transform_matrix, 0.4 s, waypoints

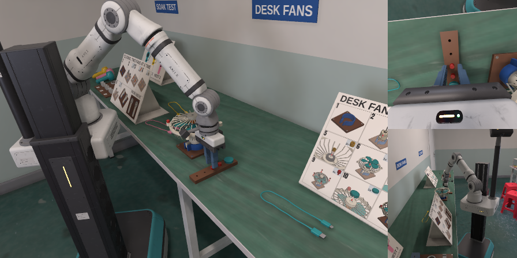R -221 -512 41, 0 0 -100, 87 49 0, 25. Base. Camera -1034 -479 603, 89 2 -46, -4 -99 -11
matrix: -0.491 0.871 -0.001 -0.221 0.871 0.491 0.001 -0.512 0.001 0.000 -1.000 0.041; gripper: 0.025
base: 0.000 0.000 0.000

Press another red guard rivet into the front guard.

matrix: -0.491 0.871 -0.002 -0.222 0.871 0.491 -0.001 -0.512 0.000 -0.002 -1.000 0.029
